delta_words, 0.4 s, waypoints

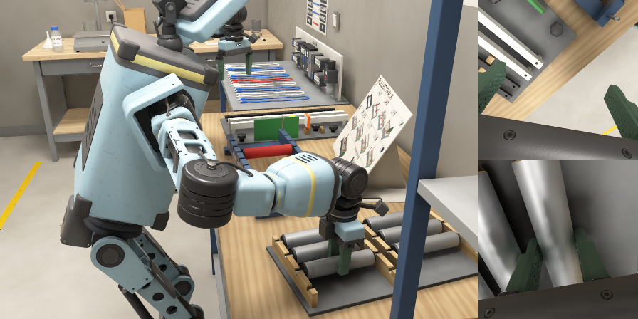R 203 642 874, 0 100 0, 30 0 -95, 36. L -24 418 1696, 0 100 0, -78 0 -62, 110. Base. Camera 682, -1 41 91, 100 2 0

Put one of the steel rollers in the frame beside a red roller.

R up 19 cw 1 close 9 L tipaway 0 B499500500
